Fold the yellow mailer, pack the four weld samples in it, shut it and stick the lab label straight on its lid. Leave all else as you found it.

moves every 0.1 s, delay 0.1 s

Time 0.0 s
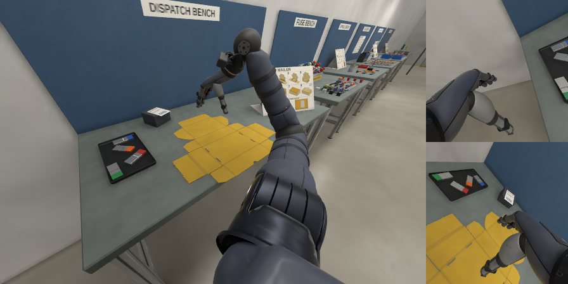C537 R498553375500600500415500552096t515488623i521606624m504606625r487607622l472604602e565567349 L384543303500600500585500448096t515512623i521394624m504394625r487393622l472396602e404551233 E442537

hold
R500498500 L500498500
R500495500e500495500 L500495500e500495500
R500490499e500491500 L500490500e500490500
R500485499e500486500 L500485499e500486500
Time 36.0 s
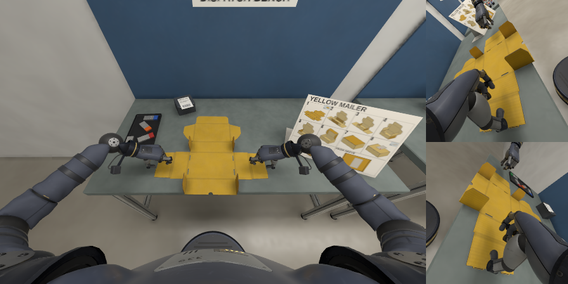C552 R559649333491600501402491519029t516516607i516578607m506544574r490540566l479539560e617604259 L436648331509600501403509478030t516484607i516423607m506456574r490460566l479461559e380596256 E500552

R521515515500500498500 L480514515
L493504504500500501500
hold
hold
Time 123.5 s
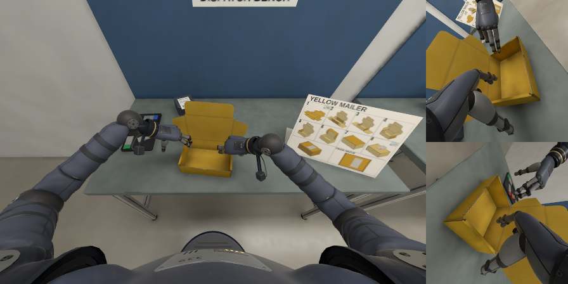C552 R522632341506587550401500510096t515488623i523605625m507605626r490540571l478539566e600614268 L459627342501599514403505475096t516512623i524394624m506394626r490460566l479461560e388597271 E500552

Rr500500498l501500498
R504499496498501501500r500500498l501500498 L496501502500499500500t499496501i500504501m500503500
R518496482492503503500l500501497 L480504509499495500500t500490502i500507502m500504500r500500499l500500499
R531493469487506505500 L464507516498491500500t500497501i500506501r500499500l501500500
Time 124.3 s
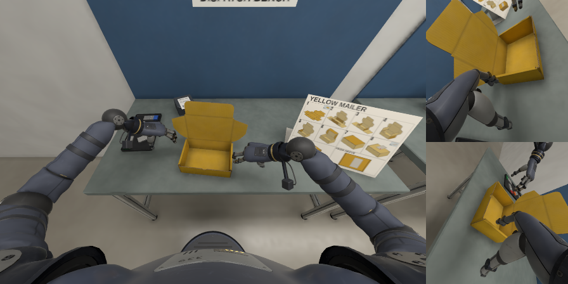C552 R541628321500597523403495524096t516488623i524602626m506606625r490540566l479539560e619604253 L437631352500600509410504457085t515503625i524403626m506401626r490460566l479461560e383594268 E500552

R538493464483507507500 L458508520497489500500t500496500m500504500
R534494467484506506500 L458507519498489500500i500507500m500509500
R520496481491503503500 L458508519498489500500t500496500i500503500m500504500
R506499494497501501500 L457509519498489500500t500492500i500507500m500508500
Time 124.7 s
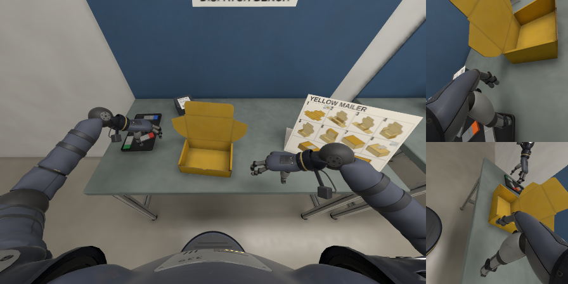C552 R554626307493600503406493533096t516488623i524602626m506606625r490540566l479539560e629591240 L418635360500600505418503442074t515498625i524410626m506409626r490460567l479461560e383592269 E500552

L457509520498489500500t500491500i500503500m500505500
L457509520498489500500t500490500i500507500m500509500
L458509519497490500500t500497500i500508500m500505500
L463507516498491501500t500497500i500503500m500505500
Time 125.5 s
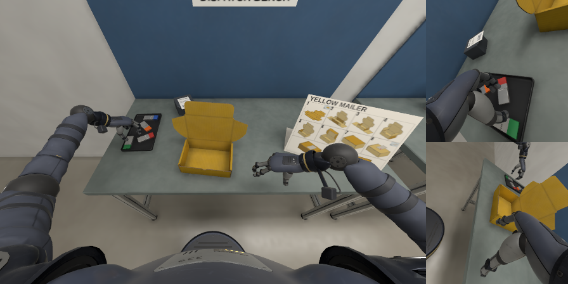C552 R554626307493600502406493533096t516488623i524602626m506606625r490540566l479539560e630591240 L393640370500600500433500426050t515486625i524421625m506421625r490460566l479461559e386590277 E500552

Lt500490499i500506500m500506499r500500498l500500499
Lt500503500i500498500m500499500r500500501l500500501
R500499499
R499498499
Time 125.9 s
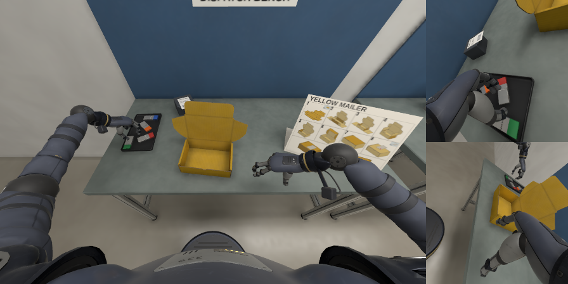C552 R554626307493600502406493533096t516488623i524602626m506606625r490540566l479539560e630591240 L393640370500600500433500426046t515483624i524422625m506423625r490460566l479461560e386590277 E500552

hold
hold
hold
B504500501
R500500499 B515500500
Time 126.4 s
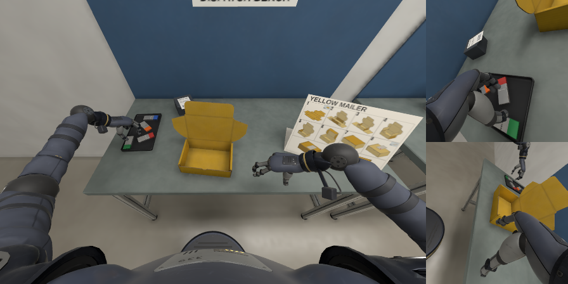C552 R554625307493600502406493533096t516488623i524602626m506606625r490540566l479539560e630591240 L393640370500600500433500426049t515485624i524421625m506422625r490460566l479461560e386590277 E500552

B531500500
B544500500
L500504506 B552500500
B553500500
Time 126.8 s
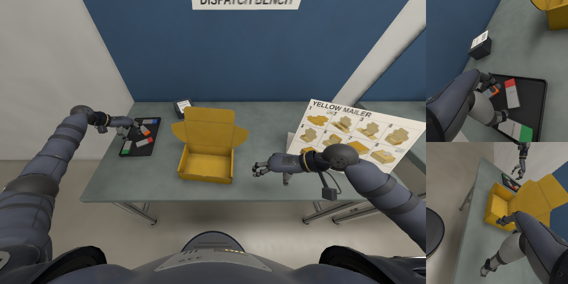C552 R554625307493600503406493533096t516488623i524602626m506606625r490540566l479539560e630590243 L393640370500600500433500426049t515485624i524421625m506422625r490460566l479461560e386590281 E500552

B548500500
B538500500
B524500500
hold
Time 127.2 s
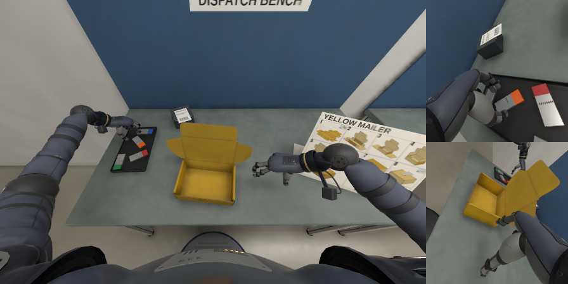C552 R554626306493600502406493533096t516488623i524602626m506606625r490540566l479539560e630590239 L393640370500600499433499426049t515485624i524421625m506422625r490460566l479461560e386589277 E500552

hold
hold
hold
hold
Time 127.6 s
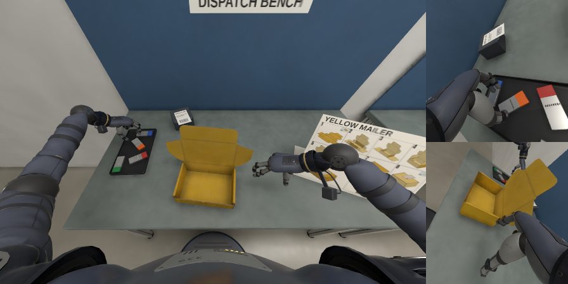C552 R554625307493600503406493533096t516488623i524602626m506606625r490540566l479539560e630591241 L393640370500600500433500426049t515485624i524421625m506422625r490460566l479461560e386590278 E500552

L500518501
L500532497
L501531496
L501524498
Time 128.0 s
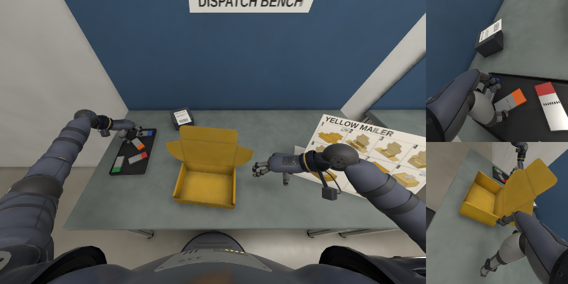C552 R554625307493600502406493533096t516488623i524602626m506606625r490540566l479539560e630590239 L393649369500600500433500426049t515485624i524421625m506422625r490460566l479461560e389593277 E500552

L500520500
L500518500
L500510500
hold
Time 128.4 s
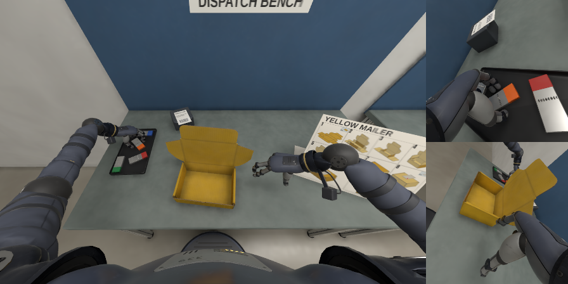C552 R554625307493600502406493533096t516488623i524602625m506606625r490540566l479539560e630590239 L393656369500600500433500426049t516486624i524421625m506422625r490460566l479461560e391595278 E500552

Lt500494500i500505500m500504500
hold
Lm500504500
Li500505500m500504500
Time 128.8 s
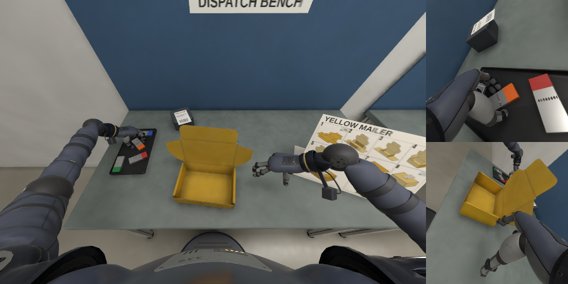C552 R554625307493600502406493533096t516488623i524602625m506606625r490540566l479539560e630590240 L393656369500600500433500426043t515483624i524425625m506425625r490460566l479461560e391595278 E500552

Lt500496500m500504500
Lt500496500i500504500m500504500
Lt500496500i500505500m500504500
Lt500495500m500504500
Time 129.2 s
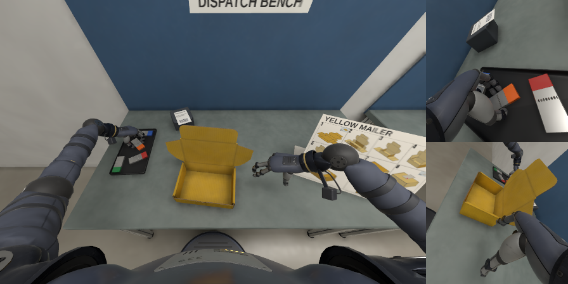C552 R554625307493600502406493533096t516488623i524602625m506606625r490540566l479539560e630590240 L393656369500600500433500426037t515481624i524429625m506430625r490460566l479461560e391595279 E500552

Li500505500m500505500
Lt500498500i500505500m500499500
Lt500499500i500502500
Lt500487498i499505499m500505498r500500499l500500499
Lt502475494i498510497m500512496r500500497l501500497
L500494499t503466489i498515495m500515494
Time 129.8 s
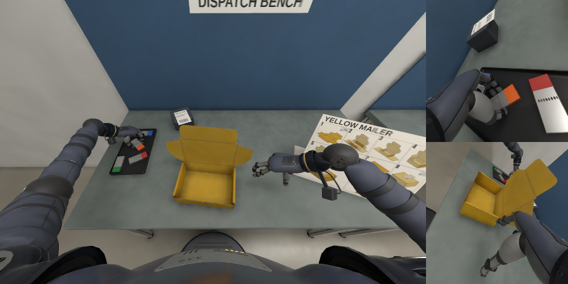C552 R554625307493600502406493533096t516488623i524602625m506606625r490540566l479539560e630590240 L393656370500600500433500426031t515479624i524432625m506433625r490460565l479461559e391595279 E500552

L500475499r500500497l501500497
L506463493500498500500i498516495m499515494r500500497l501500497
L517466480500497500500r500500497
L527476468500496500500r500500497l500500498
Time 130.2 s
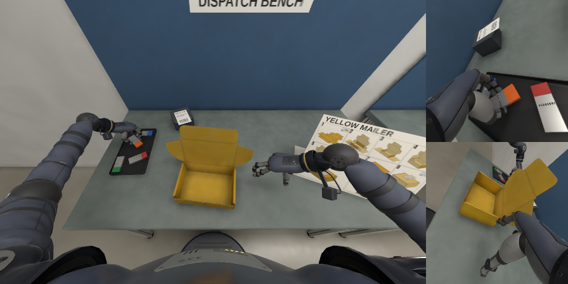C552 R554625306493600502406493533096t516488623i524602625m506606625r490540566l479539560e630590239 L396646366500600500434499425030t515478624i523433625m506433625r491460562l479461555e387593274 E500552

L533485462500495500500r500500497l500500498e476494461
L536490460500495499500
L536492460500495499500r499499498l500499498
L536492460499495499500
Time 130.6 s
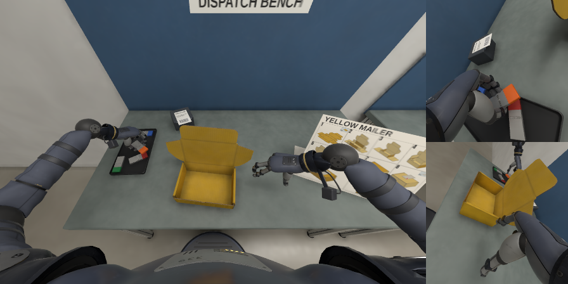C552 R554626307493600502406493533096t516488623i524602625m506606625r490540566l479539560e630590240 L412639348499600500441500420030t515478624i523433625m506433625r490460558l479460553e375590254 E500552

L536491459499495499500
L536491459500495499500r500499499l500499499
L536491460500495500500
L536491461499494500500
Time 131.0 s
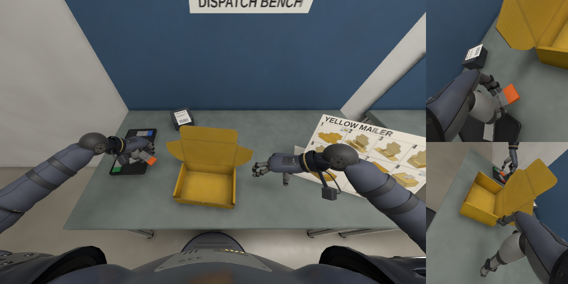C552 R554626307493600502406493533096t516488623i524603625m506606625r490540566l479539560e630591240 L428635331499600500447500415030t515478624i523433625m506433625r490459557l478459552e371585244 E500552

L537491461499493499500r500499499l500499499
L537493468499491499500
L537495480499487500500
L540498492500484500500t502469490r500498499
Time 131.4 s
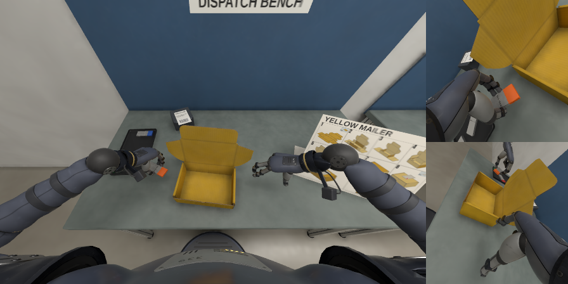C552 R554625307493600502406493533096t516488623i524603625m506606625r490540566l479539560e630591240 L445632318500600500460500408030t515478624i523433625m506433625r490458556l478458551e374593243 E500552

L544500502500483500500
L548501504500486500500
L552502500500491500500
L554502495500495501500
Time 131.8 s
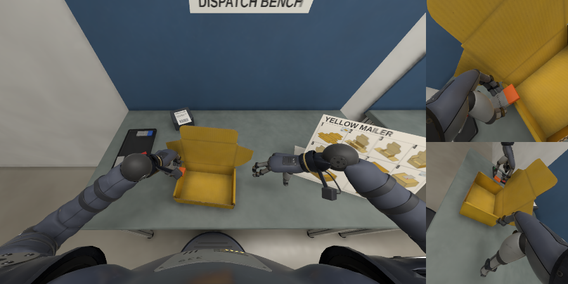C552 R554626306493600502406493533096t516488623i524603625m506606625r490540566l479539560e630590239 L466633318500600500480500402030t515478624i523433625m506433625r490457555l478458551e396614254 E500552

L554502493500496501500
L554503492500497500500
L554503492500497500500
L554502493500497500500e553512516
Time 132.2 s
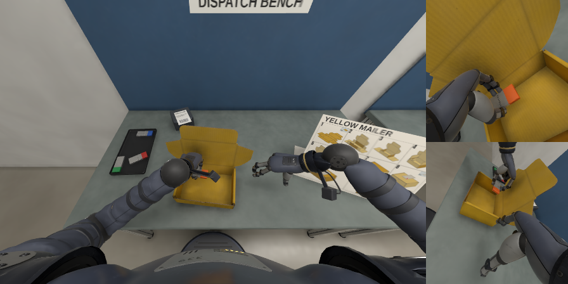C552 R554626307494600502406493533096t516488623i524603625m506606625r490540566l479539560e630590240 L489634315500600500486500401030t515478624i523433625m506433625r490456555l478458551e420624263 E500552

L554503493500497500500e551507513
L541502494500497500500e539504507
L519500496
hold
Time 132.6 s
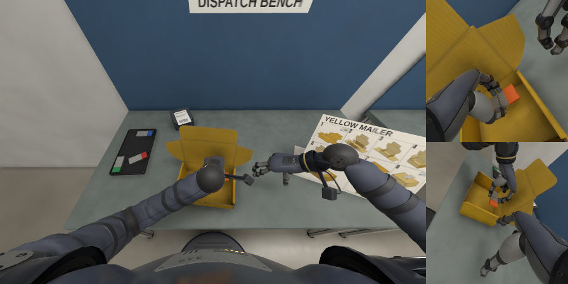C552 R554626307493600502406493533096t516488623i524603625m506606625r490540566l479539560e629590240 L506635313499600500490500401030t515478624i523433625m506433625r490456555l478458551e436626267 E500552

hold
hold
hold
hold
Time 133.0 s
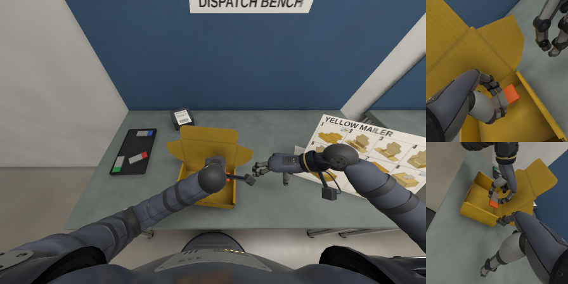C552 R554625307493600502406493533096t516488623i524603625m506606625r490540566l479539560e630590239 L506635313500600500490500401030t515478624i523433625m506433625r490456555l478458551e437626267 E500552

L500501500
L500501501
hold
L500499500
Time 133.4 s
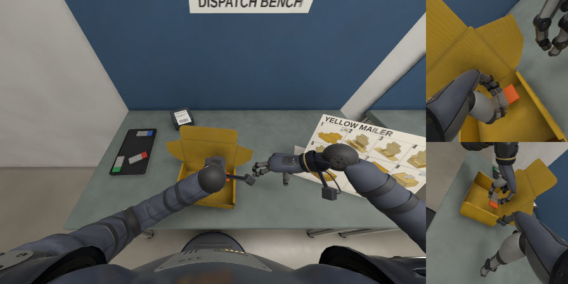C552 R554625307493600502406493533096t516488623i524603625m506606625r490540566l479539560e630590239 L507635313500600500489500401030t515478624i523433625m506433625r490456555l478458551e437626267 E500552

hold
L500503499
L499521499503500499500
L499539500506500499500
L499541500506501499500
